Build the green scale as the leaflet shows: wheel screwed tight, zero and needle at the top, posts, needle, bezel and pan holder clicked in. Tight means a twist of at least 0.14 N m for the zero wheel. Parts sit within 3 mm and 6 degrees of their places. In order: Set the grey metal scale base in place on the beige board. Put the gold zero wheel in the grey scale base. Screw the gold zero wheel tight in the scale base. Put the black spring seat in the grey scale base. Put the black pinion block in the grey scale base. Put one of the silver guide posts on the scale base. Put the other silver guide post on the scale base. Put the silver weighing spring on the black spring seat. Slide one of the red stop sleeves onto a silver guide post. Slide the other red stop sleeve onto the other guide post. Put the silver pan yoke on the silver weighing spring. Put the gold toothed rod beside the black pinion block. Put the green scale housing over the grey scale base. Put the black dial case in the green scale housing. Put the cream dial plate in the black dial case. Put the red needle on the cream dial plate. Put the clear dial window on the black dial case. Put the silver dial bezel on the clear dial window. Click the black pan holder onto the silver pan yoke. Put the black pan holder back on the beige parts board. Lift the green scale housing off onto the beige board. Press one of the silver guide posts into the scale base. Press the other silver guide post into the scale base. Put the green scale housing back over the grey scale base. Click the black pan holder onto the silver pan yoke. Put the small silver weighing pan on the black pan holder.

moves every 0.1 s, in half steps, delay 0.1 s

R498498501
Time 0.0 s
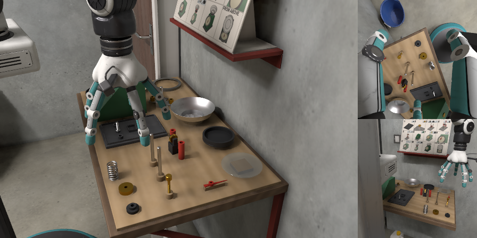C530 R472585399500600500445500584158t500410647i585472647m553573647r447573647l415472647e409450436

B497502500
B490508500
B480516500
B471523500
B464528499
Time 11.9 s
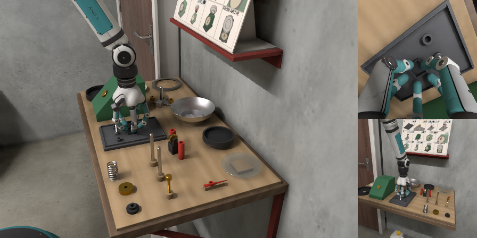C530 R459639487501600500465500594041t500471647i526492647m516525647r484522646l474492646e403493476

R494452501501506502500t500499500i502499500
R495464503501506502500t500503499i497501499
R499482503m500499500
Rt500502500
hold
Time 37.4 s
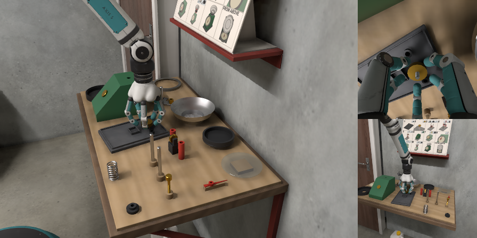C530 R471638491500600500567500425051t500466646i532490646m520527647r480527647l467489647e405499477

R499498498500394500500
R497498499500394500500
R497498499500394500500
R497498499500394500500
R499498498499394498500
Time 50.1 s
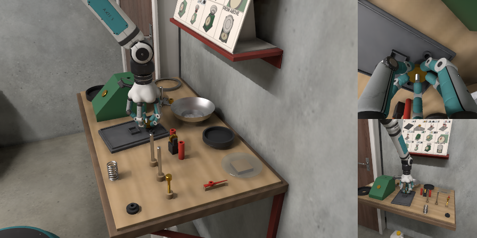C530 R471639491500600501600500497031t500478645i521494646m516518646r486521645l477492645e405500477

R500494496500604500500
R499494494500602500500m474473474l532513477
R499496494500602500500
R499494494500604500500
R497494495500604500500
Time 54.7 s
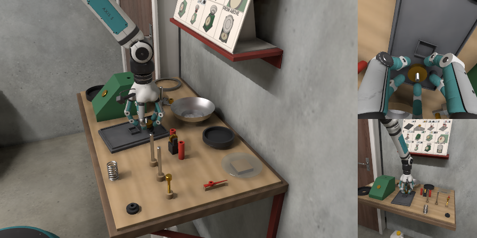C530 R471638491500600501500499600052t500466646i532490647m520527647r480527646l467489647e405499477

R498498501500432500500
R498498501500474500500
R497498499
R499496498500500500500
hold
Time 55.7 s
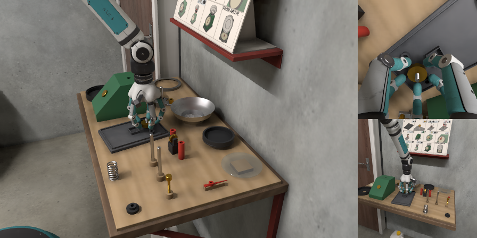C530 R471639491500600500452500587046t500468646i530490647m518525647r481525647l470490647e405500477

Rt500504500i495502500m497496500r503496500l505501500
R499498498500502500500t500504500i495502500m497496500r503496500l505502500
R499498498500534500500t500504500i495502500m498498500r503496500l505502500
R499500498500574500500t500504501i499500500m500500499r500500499l500500499
R499500498500594500500t500504500m499500499r500500499
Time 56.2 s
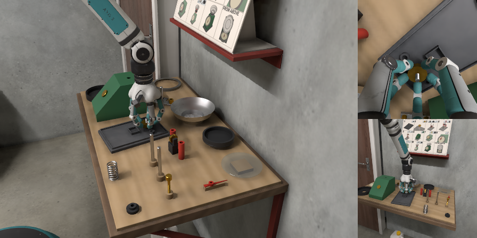C530 R471639491500600500461500592036t500474646i524492647m516521647r485521647l475492647e405500477

R500500500500598500500t500507497i487504494m491489494r507489495l513504494
R500498500500600500500t500516491i474509485m482477485r516477486l527509486
R500498500500600500500t500524484i464512474m476469474r522468475l536512476
R499498498500600500500t500525484i463512473m475470474r522469474l535513475
R499496498500600500500
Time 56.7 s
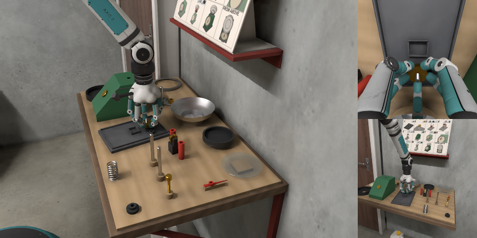C530 R471639491500600500549500587031t500477646i522493647m516519646r486520646l478492646e405500477

R499496498500600500500r521470475
R500496500500600500500
R500496500500600500500l533514475
R499496498500600500500
R501496497500598500500
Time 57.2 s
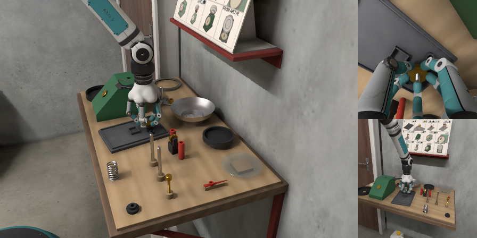C530 R471639491500600500599500512031t500477646i522493646m516518646r486520646l479492646e405500477

R501496497500598500500
R501496497500600500500
R501496497500600500500
R501496497500600500500
R501496497500598500500
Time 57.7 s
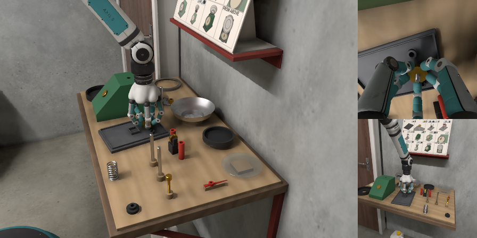C530 R471639491500600500568500427031t500477646i522493646m516518646r486520646l478492646e405500477

R500496496500578500500i464512473m474472474r522471475l533515475
R500496496500552500500
R498496496500538500500
R498496496500534500500
R498496496500528500500
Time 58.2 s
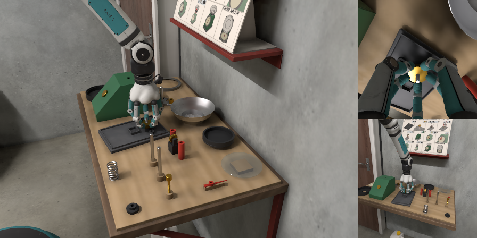C530 R471639491500600500511500401031t500477646i522493646m516519646r487520646l478492646e405500477

R498496496500520500500
R500496496500516500500
R500496496500516500500
R498496496502516499500t501524484m473473474l533516474
R498496496502516499500
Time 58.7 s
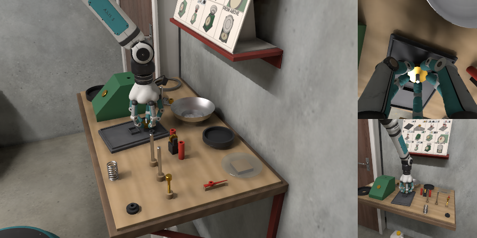C530 R471639491500600500490500401031t500477646i522493646m516518646r487520646l478492646e405500477

R500496496500514500500
R498496496500514500500
R498496496500516500500m473474475l534515474
R497496495500516500500
R497496495500516500500
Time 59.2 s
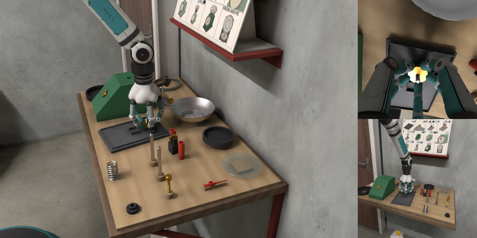C530 R472639491500600500476500403031t500477645i522493646m517518646r487520646l478493646e405500477

R498496496500518500500
R498496496500518500500
R497496495502516499500
R497496495502516499500t501524485i465513473m471475475r520469475l534513474
R498496496500516500500
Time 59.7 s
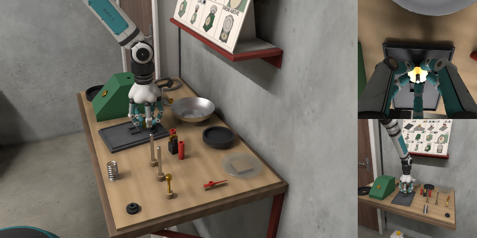C530 R472639491500600500462500408031t500477645i522492646m517518646r488521646l478493646e405500477

R498496496500516500500
R498496496500518500500
R497496495500518500500
R499494494500518500500t501524485i465515473m468476475r518468475l534511475
R499496494502518499500t501524485i466516473m467477475r517467475l535509475
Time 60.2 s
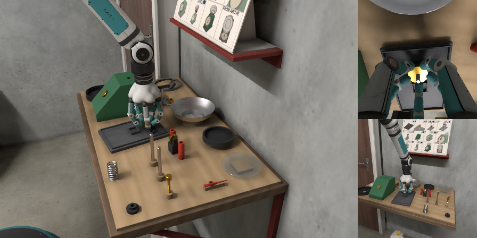C530 R471639492500600500449500414032t500477645i522491646m519517646r489522646l478495645e405500478

R498496496502518499500t501523485i466517473m466478474r516466475l535508475
R498496496501516502500t501524485i466518473r515465475l535507475
R498496496501512502500t502524485m464479474r514465476l535505475
R496496496500510500500t502524485i468519474r513465476l536504475
R496496497500508500500t502523485i469520474m464480474r513464475l538503474
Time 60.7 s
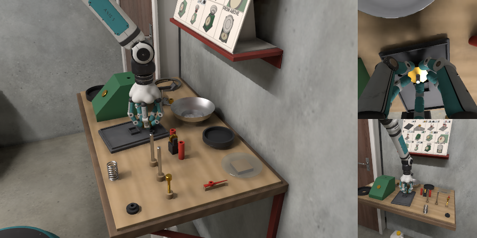C530 R472639491500600500439500421032t500478645i520490646m519516646r490523646l477497646e405500477

R495496498500508500500t502523485i470521474l539502473
R495496498502508499500t502523485i470522475m463481474r513463475l539501473
R495496498502512499500t502523486i471523475m463482474r512463475l539500473
R495496498500516500500t502523486m462482474
R495496498500514500500t502523485i472524474r511462474l540499472
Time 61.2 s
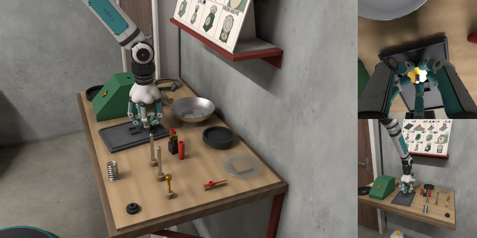C530 R472639491500600500434501425032t500478645i519490646m519516646r490523646l476497646e405500477

R497498499500500500500t502523486i472525475l541498472
Rt502523486i473526475m461483473r510461474l541497472
Rt502522486i473526475r509461474l541497472
Rt502522486i474527475m461483473l541497471
Rt502522486r509461474
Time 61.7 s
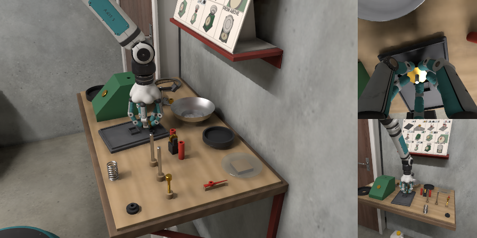C530 R472639491500600500434500425031t500478645i519490646m518517646r490523646l476495646e405500477

Rt502519488i476525478m473480478r508464477l537499475
Rt502515492i485522487m483480486r506468483l533499480
Rt501498502i505514501m495495498r497483496l505493500
Rt501468508i549490506m515516506r479517506l452481505
Rt500443504i577477493m534538505r463545502l418472488
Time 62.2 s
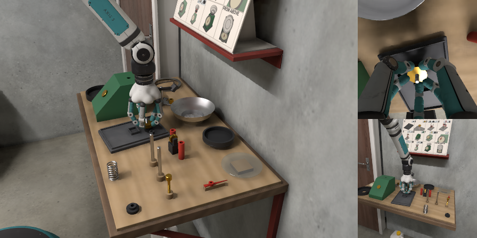C530 R472639491500600500434500425033t500476646i522493647m505524646r489522647l477493647e405500477

Rt500448501i577468484m540540503r468544502l424479486
Rt500468496m530527499
Rt500483495i521491486m521519494r485522493
Rt500489496i508497494r492512495l490497492
Ri505498495r495507496l492498493
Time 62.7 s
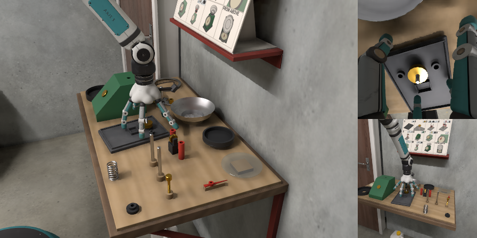C530 R472639491500600500433500426147t500416649i605466636m546565650r452566650l396466637e405500477

Rt500499499i507498493r499501499l493498493
R499480498t500509500m499498499r502497500l496499496
R499452498500496500500t500513500m496495499r504494500
R499426498t500512500m495492500r505492500
R499414498t500508500m494492500r506492500
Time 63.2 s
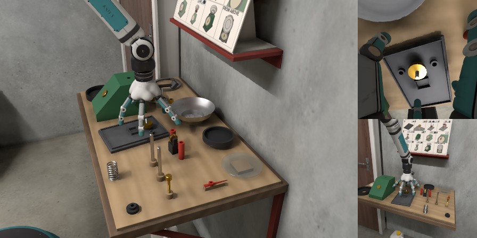C530 R472635491500600500433500425152t500418647i612464629m550569647r450569647l388464629e404497477

R499418498t500506500m494492500r506492500
R499430498m493491500r506491500
R497456479t500504500m493491500r507491500
R492484448500498500500t500505500m493491500r507491500
R490502420500496500500t500506500m493491500r507491500
